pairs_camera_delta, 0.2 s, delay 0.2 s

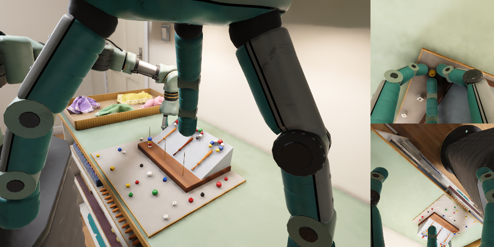R -9 32 141, -7 91 41, -79 -30 54, 142, tips 0 -82 147, 71 41 147, -71 41 147. L -67 35 953, -6 91 41, 100 5 4, 18, tips 0 17 147, 14 -9 147, -15 -9 147. Base. Camera 448, 7 -91 -41

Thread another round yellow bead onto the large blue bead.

R: position x=+0 y=+0 z=+0 rotation rx=+0.0 ry=+0.0 rz=+0.0 | L: position x=+0 y=+1 z=+1 rotation rx=-0.1 ry=+0.1 rz=+0.2 grip=-13 thumb thumb_x=+0 thumb_y=-6 thumb_z=-2 index index_x=-6 index_y=+4 index_z=-2 middle middle_x=+6 middle_y=+5 middle_z=-2 | base forward=+0 left=+0 turn_left=+0.0
